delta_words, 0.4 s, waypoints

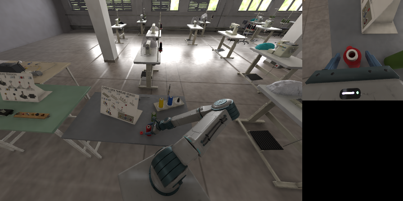R -28 785 454, -71 68 18, 25 0 97, 79. Base. Head -27 44. Camera 867, 0 70 72, 100 0 0

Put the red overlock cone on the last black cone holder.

R left 2 down 4 away 2 tipaway 0 B500500500 E505501
